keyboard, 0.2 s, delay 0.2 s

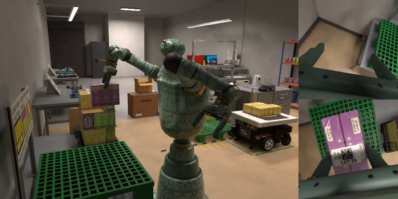R -272 211 1327, -32 94 -13, -37 0 93, 75. L 235 324 893, -63 66 -42, -55 0 83, 110. Base. Camera 838, 0 22 98, 100 0 0

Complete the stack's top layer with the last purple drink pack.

R> x12 B 8 -60 0.0
